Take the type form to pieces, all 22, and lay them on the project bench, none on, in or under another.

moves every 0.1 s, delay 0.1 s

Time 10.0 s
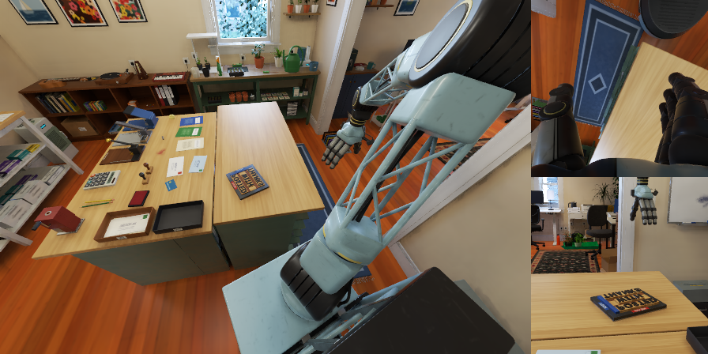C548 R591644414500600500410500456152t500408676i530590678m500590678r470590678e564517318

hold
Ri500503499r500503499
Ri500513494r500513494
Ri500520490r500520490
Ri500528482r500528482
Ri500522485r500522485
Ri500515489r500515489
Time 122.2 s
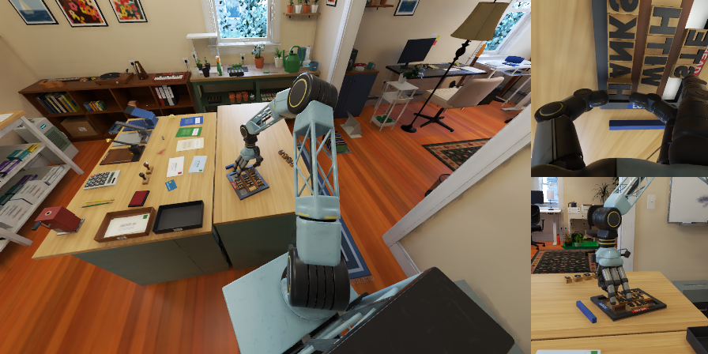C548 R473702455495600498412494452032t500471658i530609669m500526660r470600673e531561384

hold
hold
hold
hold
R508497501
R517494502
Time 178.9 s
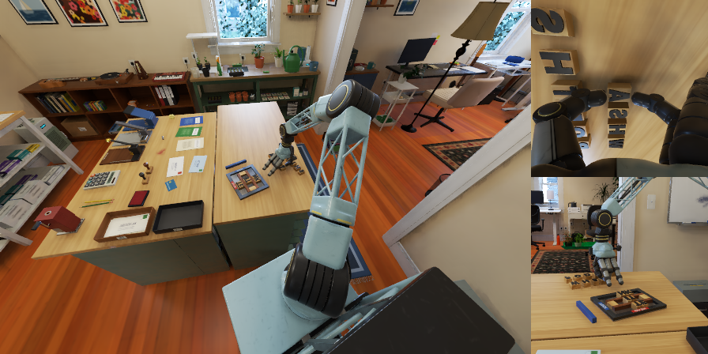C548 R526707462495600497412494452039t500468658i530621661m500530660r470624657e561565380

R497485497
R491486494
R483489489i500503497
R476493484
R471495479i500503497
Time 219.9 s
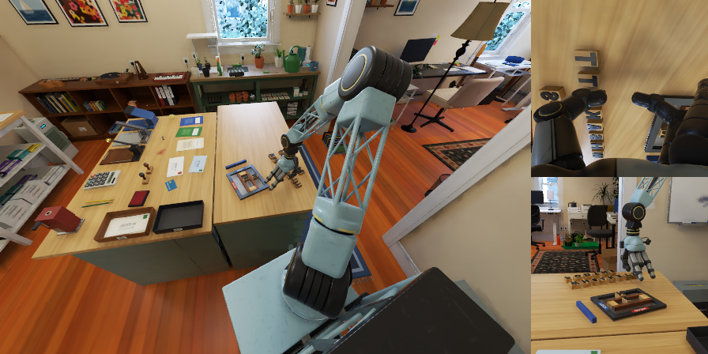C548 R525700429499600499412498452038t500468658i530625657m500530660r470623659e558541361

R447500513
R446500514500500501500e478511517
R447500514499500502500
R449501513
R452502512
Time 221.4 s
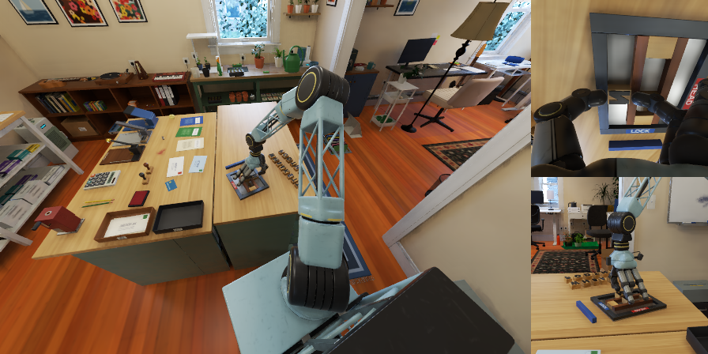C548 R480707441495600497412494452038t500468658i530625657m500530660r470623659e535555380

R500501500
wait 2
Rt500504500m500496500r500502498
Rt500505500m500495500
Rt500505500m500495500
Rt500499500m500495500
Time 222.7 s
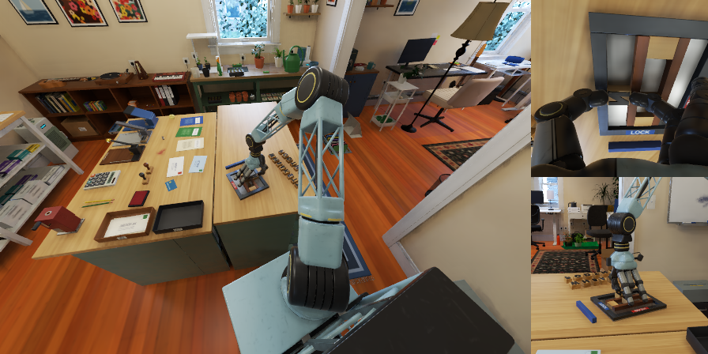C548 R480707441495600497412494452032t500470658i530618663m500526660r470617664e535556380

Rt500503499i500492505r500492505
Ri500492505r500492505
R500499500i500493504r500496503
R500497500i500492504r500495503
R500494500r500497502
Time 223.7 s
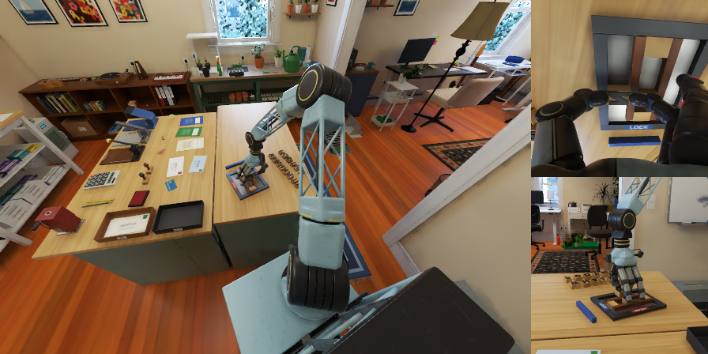C548 R480703441495600497412494452032t500471658i530600673m500526660r470604672e536553378

R500492500
hold
hold
hold
R508497497
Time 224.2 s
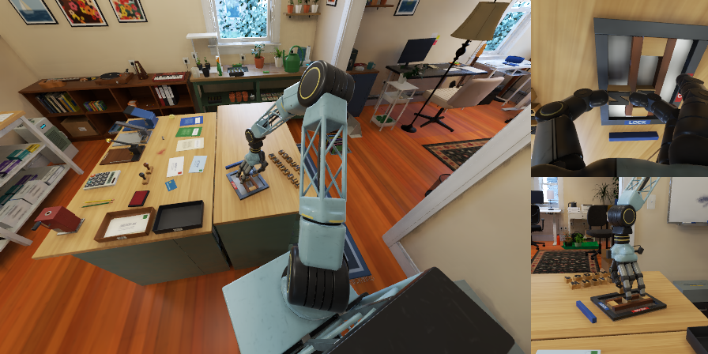C548 R480700441495600497412494452032t500471658i530600673m500526660r470601673e536552377

R516495494
R527494490
R534496487
R543498485
R548499483
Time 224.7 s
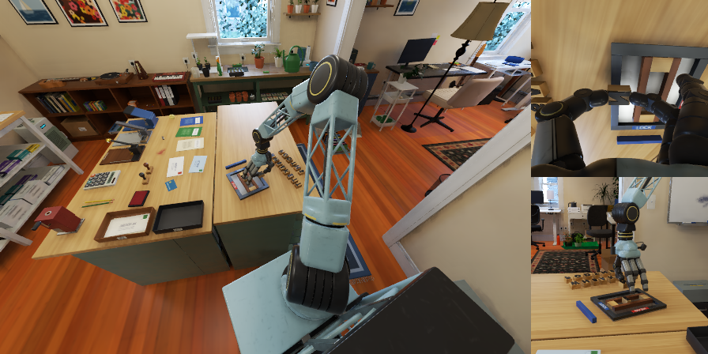C548 R492698436495600497412494452032t500471658i530600673m500526660r470600674e542548373

R550501482
R549501482
R550501482
R550500482
R549500482
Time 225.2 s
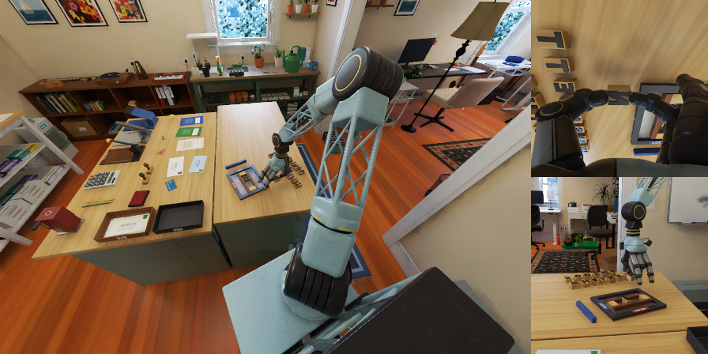C548 R516699427494600498412494452032t500471658i530600673m500526660r470600674e555542364

R548500482
R549500482
R549500482
R545502483
R540504485
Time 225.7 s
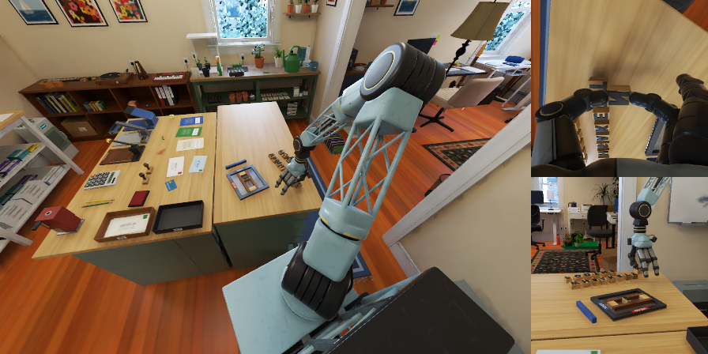C548 R541699417494600497412494452032t500471658i530600673m500526660r470600674e568538354

R531506488
R523507491
R512510496
R504513499
R500514500
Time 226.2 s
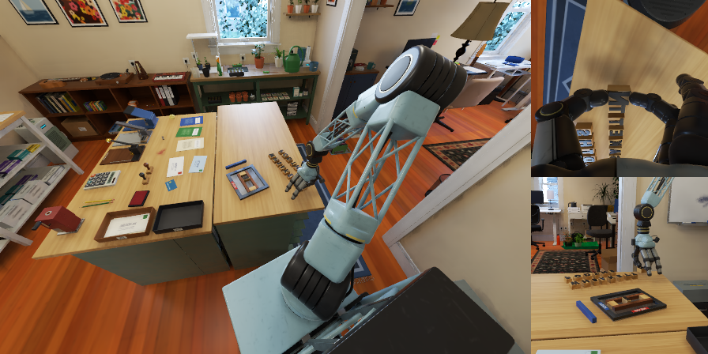C548 R553703413494600497412494452032t500471658i530600673m500526660r470600674e576539350

R499512500
R499510500
R500507500
R501505500
R500503500
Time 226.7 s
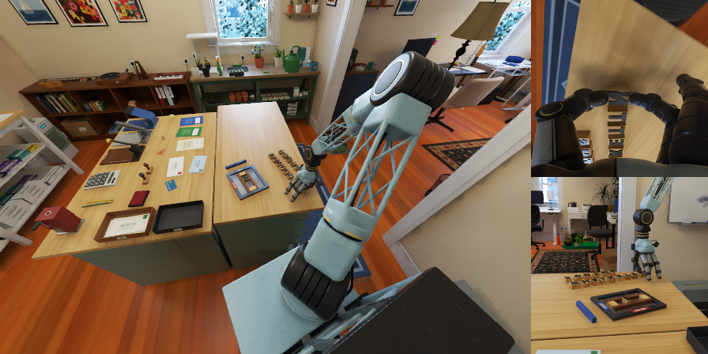C548 R553708413494600497412494452031t500471658i530600673m500526660r470600674e576542353

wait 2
Rt500502499m500495498
Rt500501500m500498500
Rt500499500m500501500
hold
Rt500498500m500502500
Rm500502500
Rt500497500m500503500
Rt500498500i500506497m500503500r500506497
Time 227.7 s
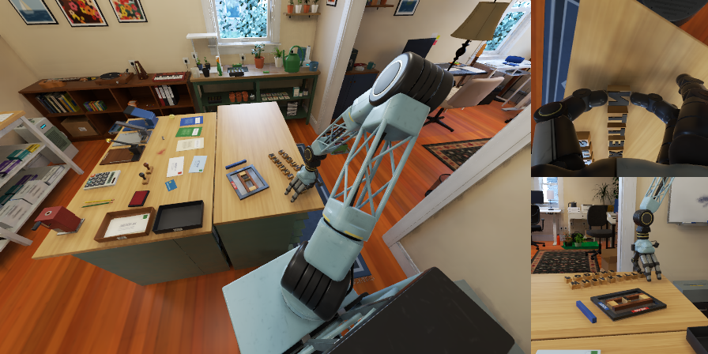C548 R553709413495600497412494452035t500469658i530600673m500527660r470600674e576543354

Rt500499500i500513492r500514491
Ri500515491r500518489
Ri500514491r500516489
Ri500510493r500511492
Ri500509493r500506495
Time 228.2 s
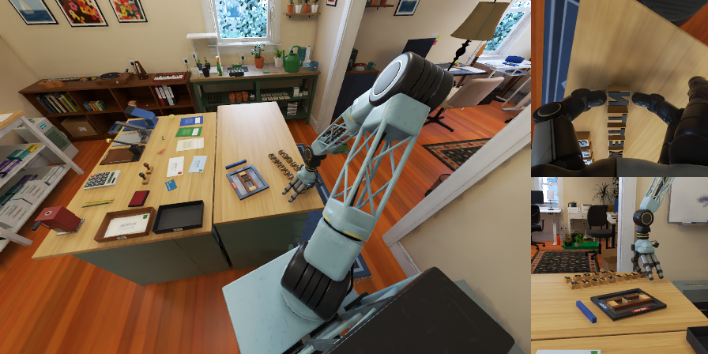C548 R553709413495600497412494452039t500468658i530617663m500530661r470620661e576543354

Rr500503497
Rr500502498
Ri500502498
Rr500504497
hold
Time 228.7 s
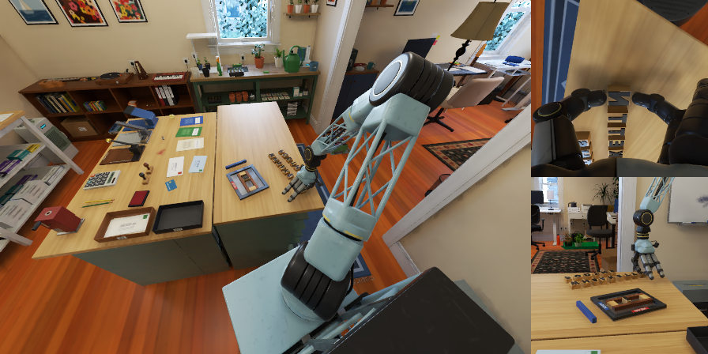C548 R553709413495600497412494452039t500468658i530624657m500530661r470622660e576543354

R500498500r500502498
R500494500
R500489500
R500485499
R496486500
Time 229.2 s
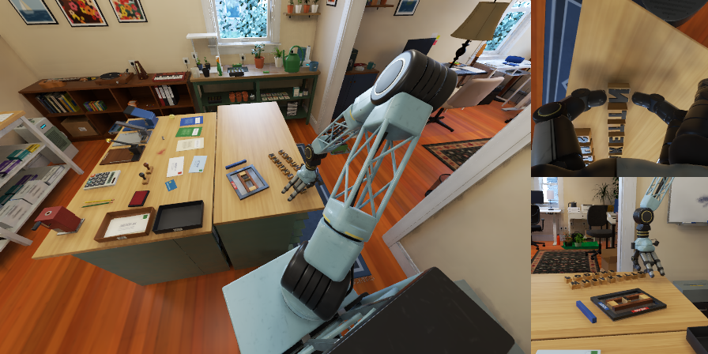C548 R552706413495600497412494452039t500468658i530625657m500530661r470625657e576542353

R488489503
R477492506
R468493508500500499500
R459494510
R452496512
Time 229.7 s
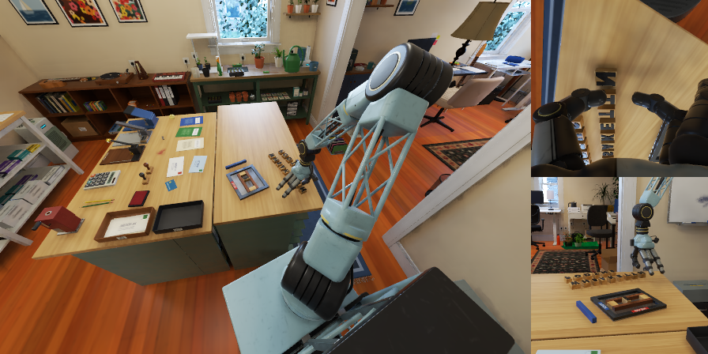C548 R543701415495600497412495452039t500468658i530625657m500530661r470624657e570538352

R449498513501500499500e472503516
R448500513
R448500514
R448500514501500499500
R449500514
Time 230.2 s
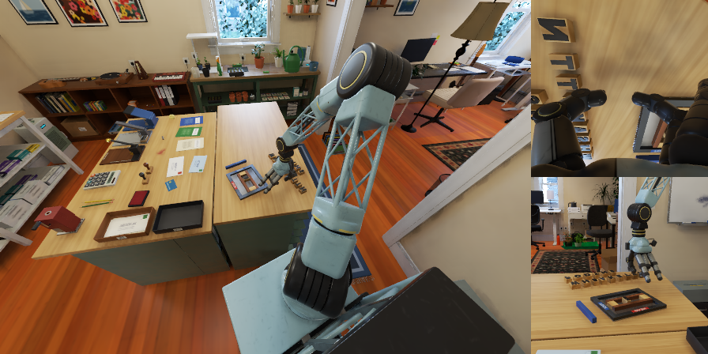C548 R517700423497600498412496452039t500468658i530625657m500530661r470624657e556540361

R448499514
R449499514
R449500515501499499500
R448500514
R446500513501500499500
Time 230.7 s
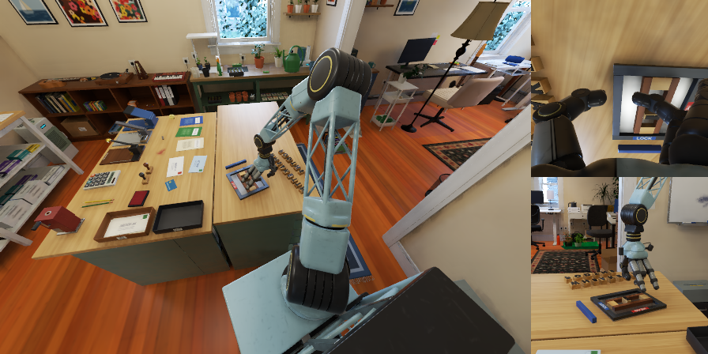C548 R492700430499600499412498452039t500468658i530625657m500530661r470624657e540543369

R450501512
R455503511501500499500
R464505509
R472506507
R483507504
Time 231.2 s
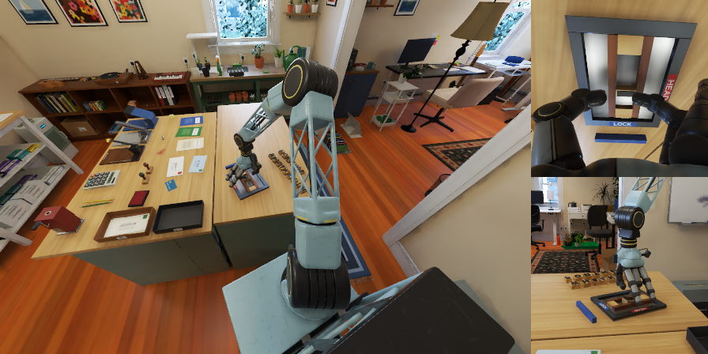C548 R470701436500600500412500452039t500468658i530625657m500530661r470624657e525549375

R493510501
R498510500
R500509500
R500508500
R501507500
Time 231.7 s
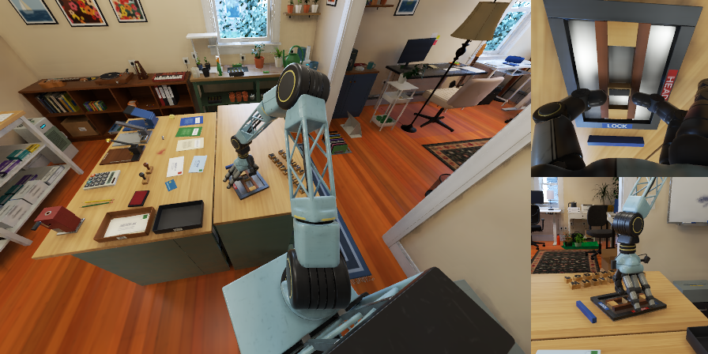C548 R466706437500600500412500452039t500468658i530625657m500530661r470624657e521553378

R501505500
hold
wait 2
Rt500504500m500496499
Rt500505500m500494499
Rt500505500
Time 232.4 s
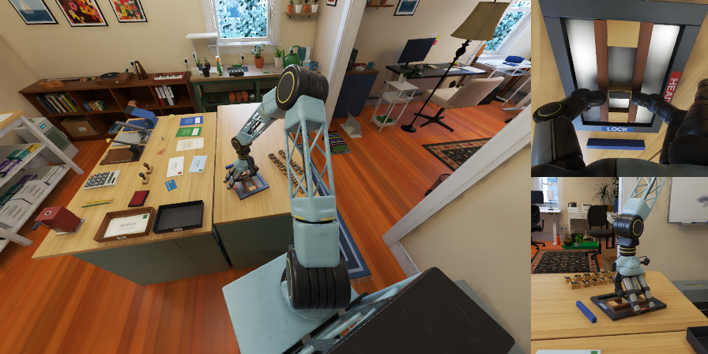C548 R466707437500600500412500452038t500468658i530625657m500530660r470624657e521554379

Rt500504500m500495500
Rt500500499i500499501m500498499r500499501
Rt500501498i500493506m500496498r500494505
Rr500493506
Rt500503499i500492506m500495499r500492506
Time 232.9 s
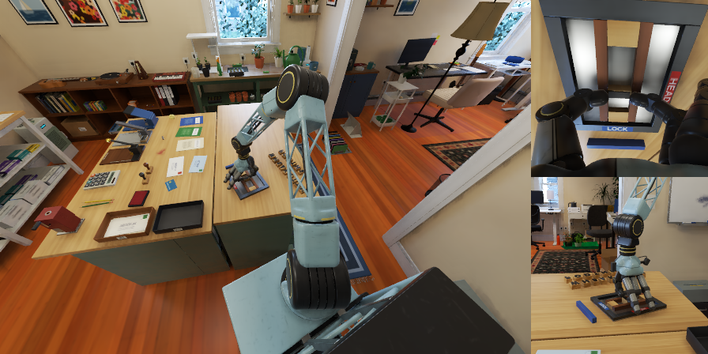C548 R466707437500600500412500452032t500470658i530623658m500526660r470623658e521554379

Ri500492506r500492506
Ri500492506r500492506
Ri500492505r500492505
R500500500i500492505r500492505
R500499500i500492505r500493505
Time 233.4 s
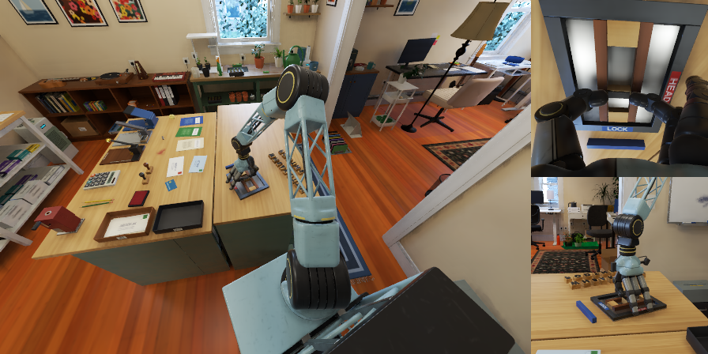C548 R466707437500600500412500452032t500470658i530611668m500525660r470611668e521554379

R500497500i500492504r500492504
R500494500
R500492500i500496502r500498501
R500490500r500498501
R500490500
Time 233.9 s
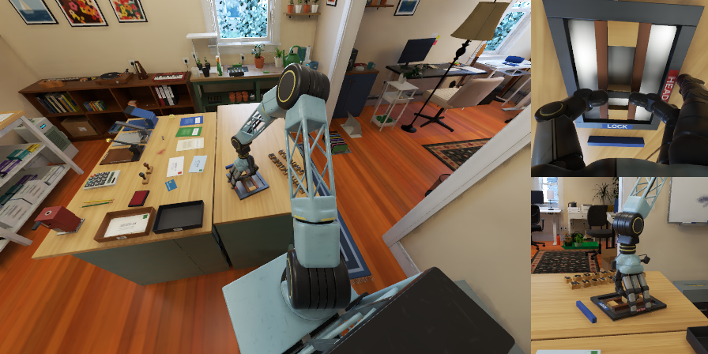C548 R466705437500600500412500452032t500470658i530601673m500525660r470601673e521553378

R500489500
R500490500
R499493500
hold
hold
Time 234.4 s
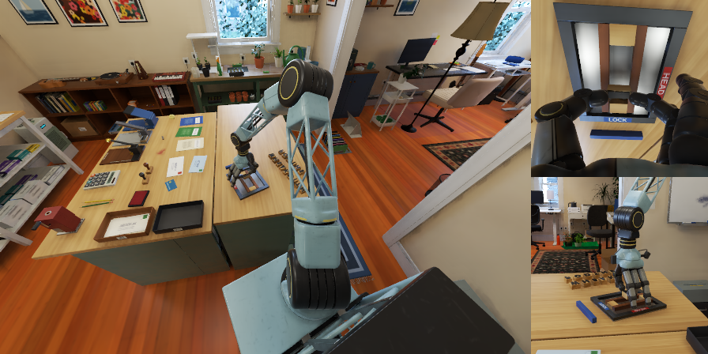C548 R466700437500600500412500452032t500470658i530600673m500525660r470600674e522550376

hold
hold
R508497497
R518495494
R530494490
R538495488
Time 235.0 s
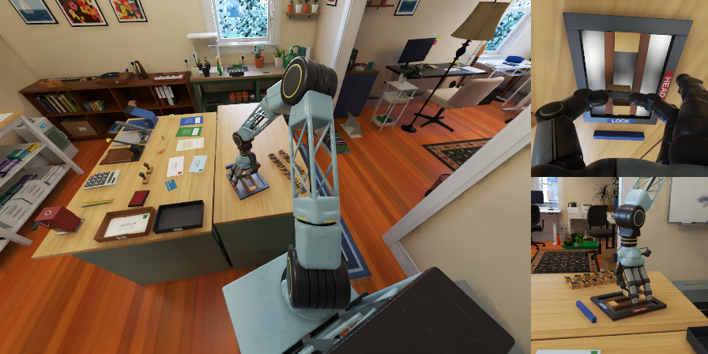C548 R471699435500600500412500452032t500470658i530600673m500525660r470600674e524549375

R546496486
R552498484
R554499483
R555500482e533488484
R555500482
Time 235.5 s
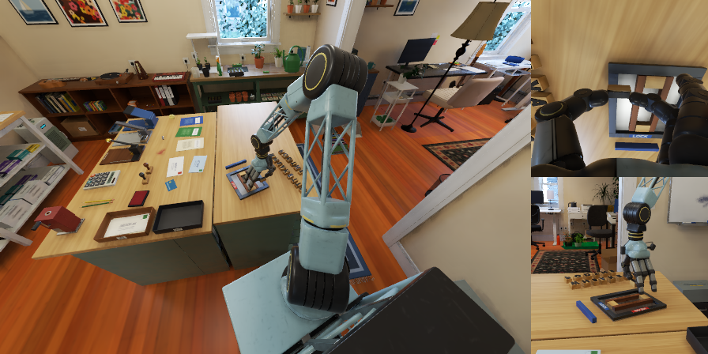C548 R495698427500600500412500452032t500470658i530600673m500525660r470600674e537541367

R556500481
R555500482
R554500482
R554499482
R554499481
